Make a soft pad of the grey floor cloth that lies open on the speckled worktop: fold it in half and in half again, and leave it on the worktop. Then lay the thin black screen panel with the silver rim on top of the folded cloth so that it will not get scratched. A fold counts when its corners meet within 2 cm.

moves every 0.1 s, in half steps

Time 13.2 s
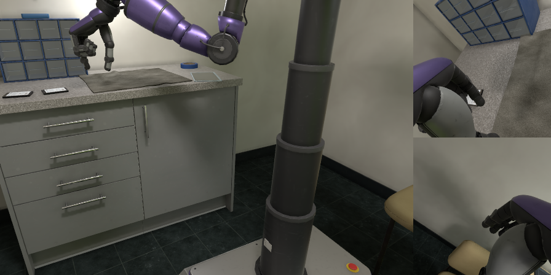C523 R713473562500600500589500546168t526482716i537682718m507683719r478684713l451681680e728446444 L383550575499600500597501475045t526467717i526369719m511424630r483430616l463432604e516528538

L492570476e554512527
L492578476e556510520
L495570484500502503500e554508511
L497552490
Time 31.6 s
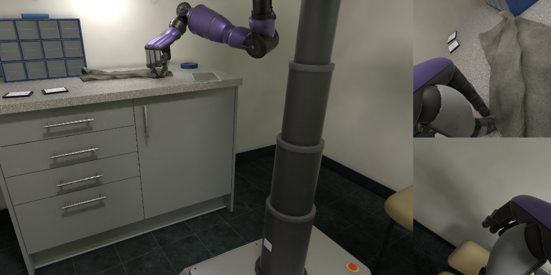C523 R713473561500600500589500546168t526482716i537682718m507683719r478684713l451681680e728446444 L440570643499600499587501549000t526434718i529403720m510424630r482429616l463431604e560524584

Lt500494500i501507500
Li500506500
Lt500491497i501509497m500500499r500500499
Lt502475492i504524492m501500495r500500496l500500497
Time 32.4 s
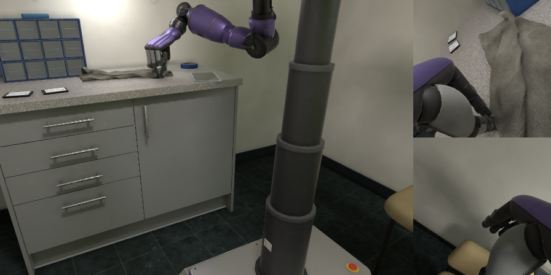C523 R713473561500600500589500546168t526482716i537682718m507683719r478684713l451681680e728446444 L440570643498600499587502549000t527433719i529406721m511424622r483430610l463430599e560524584

Lm500500495r500499495l501499496
Lm500500495r500499495l500499496
Lm500500495r500499495l500499496
Lm500500495r500499495l500499496
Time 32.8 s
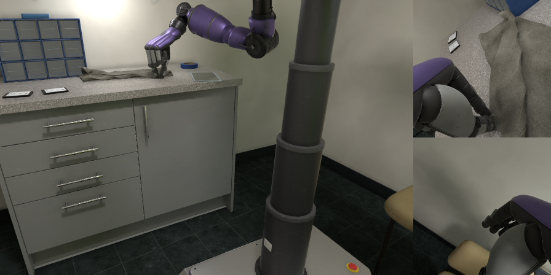C523 R713473561500600500589500546168t526482716i537682718m507683719r478684713l451681680e728446444 L440570643498600499587502549000t526433719i529406721m511424615r483429603l462429593e560524584

Lm500499496r499499496l500499496
L497500500m500498497r499498497l500499497
L489484509m500498498l500499498
L479462522m500498498r500497498
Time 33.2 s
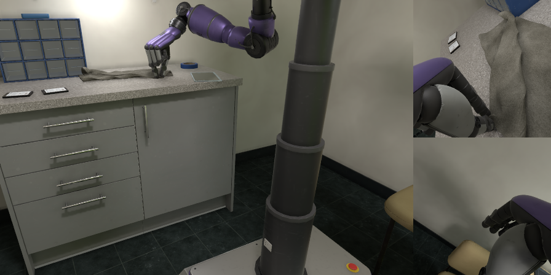C523 R713473561500600500589500546168t526482716i537682718m507683719r478684713l451681680e728446444 L440570643499600499587502549000t526433719i529406721m511422611r482427599l462427589e559524585

L469440534502498499500
L465430543500496497500e469482564
L464426548499496498500e463478569
L463428554e464472571
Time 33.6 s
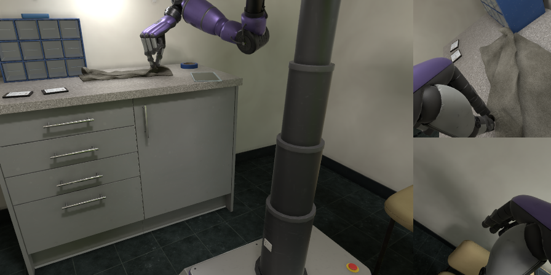C523 R713473561500600500589500546168t526482716i537682718m507683719r478684713l451681680e728446444 L433557652499600499586501551000t526433719i529406721m511421609r483425598l461427589e550520598

L464432561500498500500e465468570
L466438564502496499500e485454585
L470446572e505442595
L474456581501498502500
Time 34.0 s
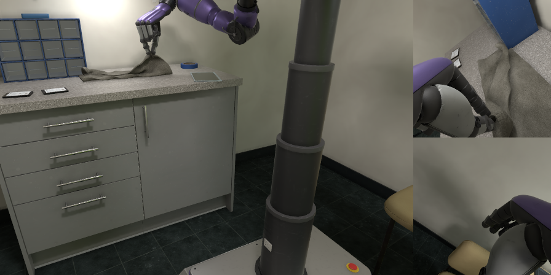C523 R713473561500600500589500546168t526481716i537682718m507683719r478684713l451681680e728446444 L425541668500600499584500554000t526433719i529406721m511421609r483425598l461427589e542510617

L485478588501496502500
L493502592502494503500
L500524588502496503500
L509542584504496502500
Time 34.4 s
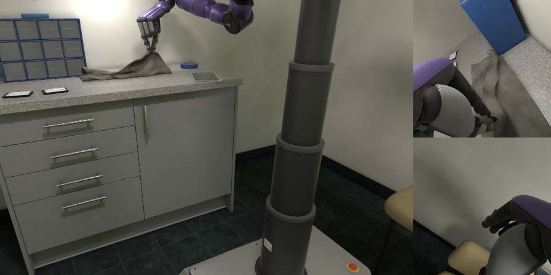C523 R713473561500600500589500546168t526482716i537682718m507683719r478684713l451681680e728446444 L424540688500600497582502558000t526433719i529406721m511421609r483425598l461427589e536500630

L516552579506496501500
L518558575506498501500
L517562568506500501500
L515562562
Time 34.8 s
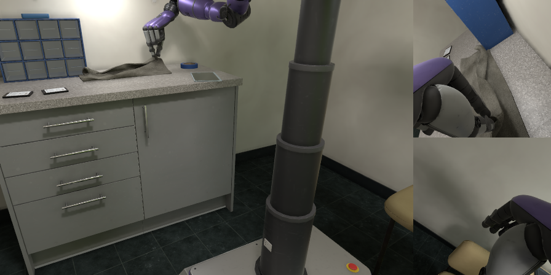C523 R713473561500600500589500546168t526482716i537682718m507683719r478684713l451681680e728446444 L427552704499600496579503561000t526433719i529406721m511421609r483425598l461427589e533493637

L515554549507502499500
L513542533
L507524515
hold
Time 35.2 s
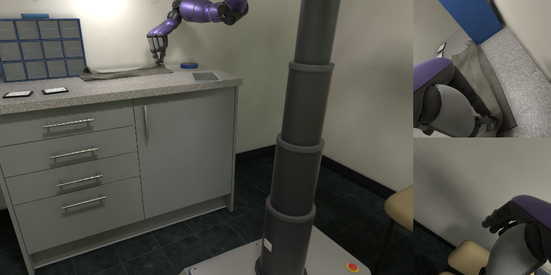C523 R713473562500600500589500546168t526482716i537682718m507683719r478684713l451681680e728446444 L430561713499600497579503561000t526433719i529406721m511421609r483425598l461427589e532491639

hold
hold
hold
hold
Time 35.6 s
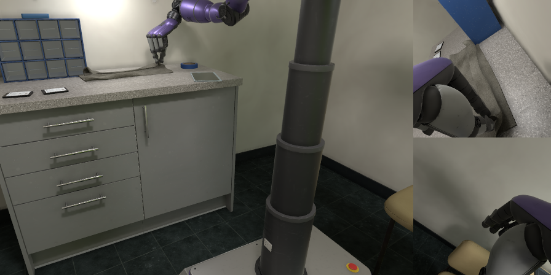C523 R713473561500600500589500546168t526482716i537682718m507683719r478684713l451681680e728446444 L430561713499600499580501560000t526433719i529406721m511421609r483425598l461427589e533492639

L500502500
hold
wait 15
Lt504463486i506536485m500501501r499500500l500500501
Lt502486493i501509496m500503505r500503504l501500504
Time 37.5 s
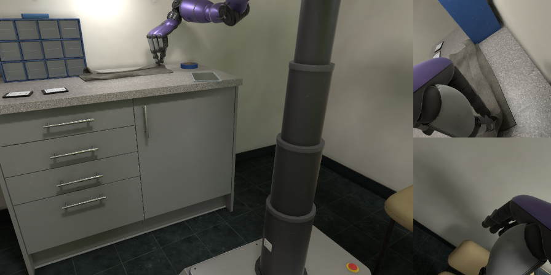C523 R713473561500600500589500546168t526482716i537682718m507683719r478684713l451681680e728446444 L430561713499600499580501560000t526433719i529406721m511421610r483425598l461427589e533492639

Lt500519499i498481499m500502514r500503511l502503510
Lt500529500i497469500m500502518r500503515l501503509
Lt500537501i498468500
Lt500521500i499478499r500501507l500501503
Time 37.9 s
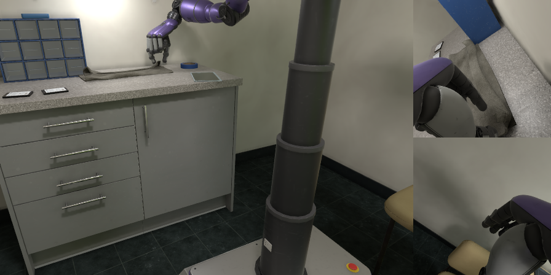C523 R713473561500600500589500546168t526482716i537682718m507683719r478684713l451681680e728446444 L430561713499600499580501560033t526460718i527378721m511424628r483429613l462430599e533492638

Lt500507499i499492499m500500502l501500503
Ll501500503
Lt500499500l501500503
Lt500499500i500501500
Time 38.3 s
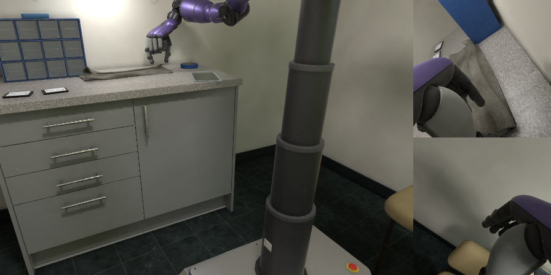C523 R713473561500600500589500546168t526482716i537682718m507683719r478684713l451681680e728446444 L430561713499600499580501560044t526467718i526369720m511424630r483430616l463431603e533492638

Ll501501502
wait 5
L499494498
L499478498
L498466494501500502500t500505500i500495500
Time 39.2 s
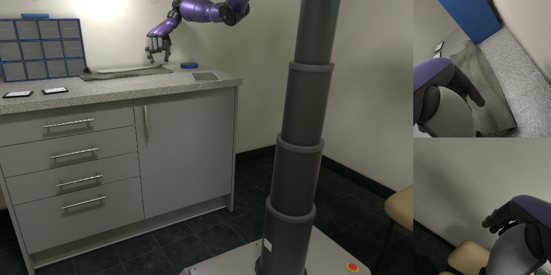C523 R713473562500600500589500546168t526482716i537682718m507683719r478684713l451681680e728446444 L430559713499600499580501560044t526467718i526370720m511424630r483430616l463431604e533492639

L495460486504500502500t500514500i500487500
L493468475508502504500t500514500i500486500
L492478461515502509500
L491492446519504511500
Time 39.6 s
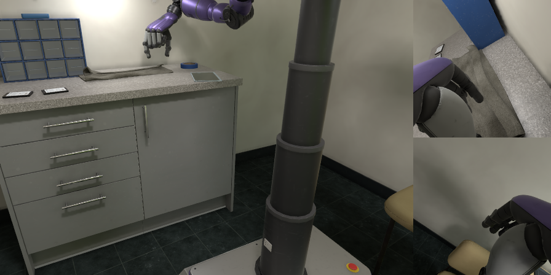C523 R713473561500600500589500546168t526482716i537682718m507683719r478684713l451681680e728446444 L429552708495600507581500559065t526480718i526356720m511424630r483430616l463431604e539497634

L485500435523506513500
L478508429522506516500
L470518429521504517500e546564406
L468524436518502514500
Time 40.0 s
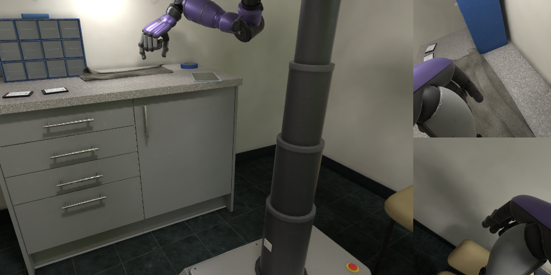C523 R713473561500600500589500546168t526482716i537682718m507683719r478684713l451681680e728446444 L424553696487596525584498554066t526481718i526355720m511424630r483430616l463431604e549511615

L471522446513502510500
L480514465507500509500
L491508482502498506500
hold
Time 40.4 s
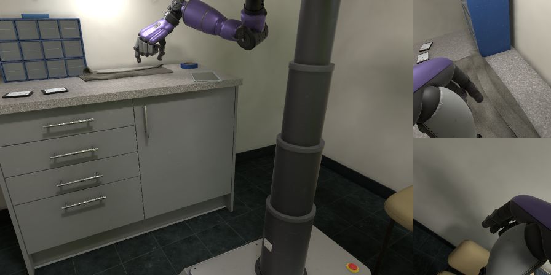C523 R713473561500600500589500546168t526482716i537682718m507683719r478684713l451681680e728446444 L420556688482592534586498552066t526481718i526355720m511424630r483430616l463431604e551517604

hold
hold
L507516512498492504500t500492500i500506500
L519532528501484507500i500510500
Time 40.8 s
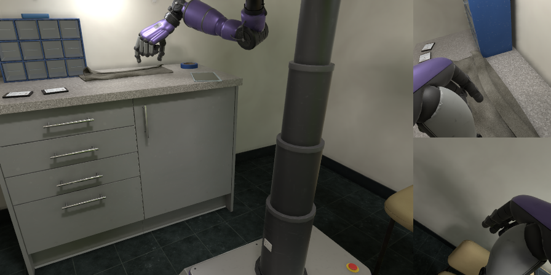C523 R713473561500600500589500546168t526482716i537682718m507683719r478684713l451681680e728446444 L420556688480592533585499553066t526481718i526355720m511424630r483430616l463431604e552517605

L524540537503482510500t500493500i500505500
L518540537501484512500t500496500i500505500
L506538531499490506500i500504500m500500499r500500499
L493532523t500491499i501511499m500500496r500499496l500500497
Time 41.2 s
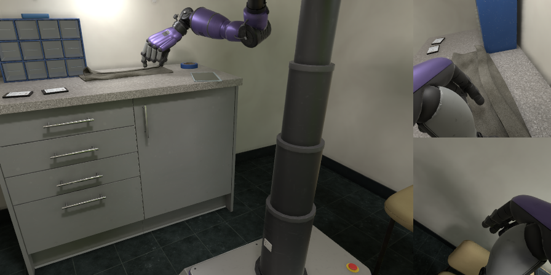C523 R713473562500600500589500546168t526482716i537682718m507683719r478684713l451681680e728446444 L424566697469590529576505564052t527472718i526365720m511424630r483430616l463431604e554514609

L484522525t500498500i500503500m499500500r500499500l500501500
L480510530t500501500i500497500r500500501l500500501
L479500534m500500503
L481496535t500504501
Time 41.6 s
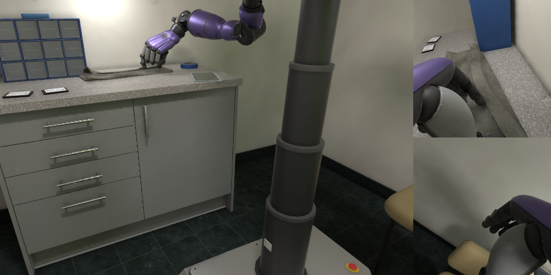C523 R713473561500600500589500546168t526482716i537682718m507683719r478684713l451681680e728446444 L420569704470591529577505564049t527470717i526366720m510424630r483430615l462432604e549512614

L480492533
L480488533t500503500
L480486533
L480486533t500500499
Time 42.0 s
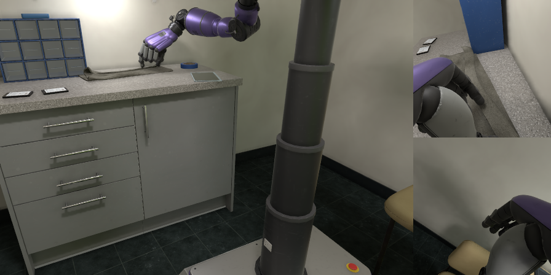C523 R713473561500600500589500546168t526482716i537682718m507683719r478684713l451681680e728446444 L416567712470591529577505564052t526473718i526365720m511424630r483430615l462432604e543508620

L479490534t500499500
L479492534
L480500533t500499500
L480504533
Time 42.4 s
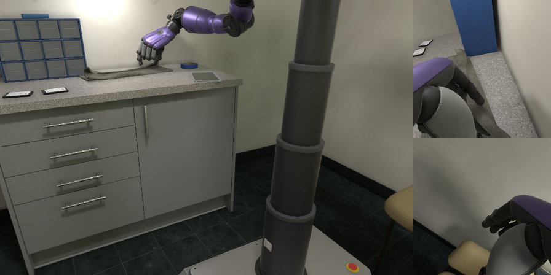C523 R713473561500600500589500546168t526482716i537682718m507683719r478684713l451681680e728446444 L412565719470591529577505564051t526472718i526365720m511424630r483430615l462432604e537504626

L480500533
L484492528
L488470514
L498452497
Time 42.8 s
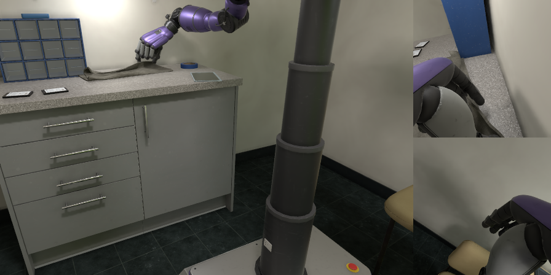C523 R713473562500600500589500546168t526482716i537682718m507683719r478684713l451681680e728446444 L409565726470591529577505564051t526471717i526365720m511424630r483430615l462432604e532500631

L511452471501504494500
L522466453497508492500
L519476450497508492500
L515486458495504494500
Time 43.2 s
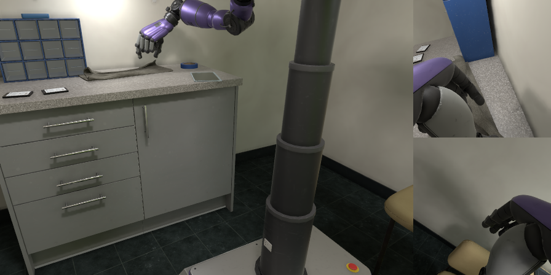C523 R713473561500600500589500546168t526482716i537682718m507683719r478684713l451681680e728446444 L413555718475592530580502560051t526471717i526365720m511424630r483430615l462432604e539503627

L509494475
hold
hold
hold
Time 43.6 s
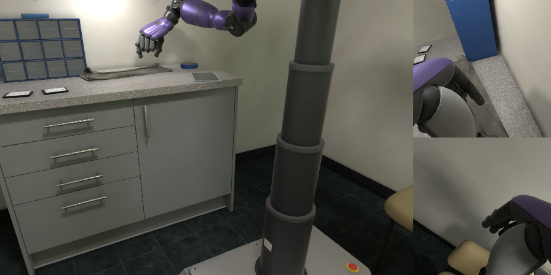C523 R713473561500600500589500546168t526482716i537682718m507683719r478684713l451681680e728446444 L414554715477593528580502560051t526471717i526365720m511424630r483430615l462431604e541503626

hold
hold
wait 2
L496498498
L498498497
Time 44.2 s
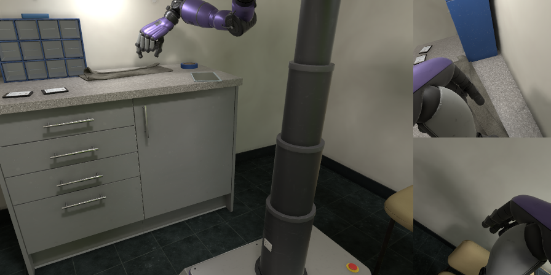C523 R713473561500600500589500546168t526482716i537682718m507683719r478684713l451681680e728446444 L414554715477593528580502560051t526471717i526365720m511424630r483430615l462431604e540503627

hold
hold
L485498481499502498500t500508500i500492500
L469494460t500517500i500483500
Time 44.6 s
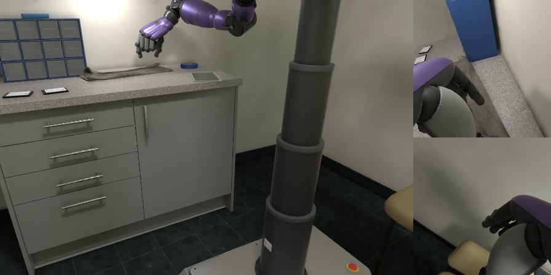C523 R713473562500600500589500546168t526482716i537682718m507683719r478684713l451681680e728446444 L413554713477593527580502560053t526473717i526363720m511424630r483430615l462432604e540504626

L455490439499504496500t500524500i500476500
L448488426499504496500t500522500i500479500
L443488420499502496500e489518473
L442490418498502497500
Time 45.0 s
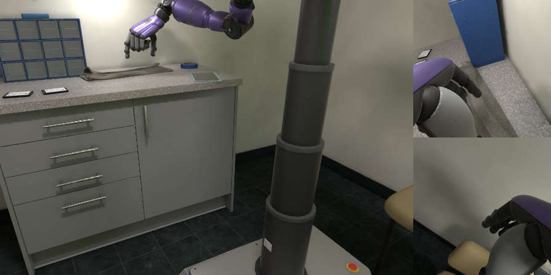C523 R713473561500600500589500546168t526482716i537682718m507683719r478684713l451681680e728446444 L403551699481594528582499557093t526500718i526336720m511424630r483430615l462431604e536507621

L439490418498502497500
L439490418496502495500
L436492418495502496500
L435498419496500498500
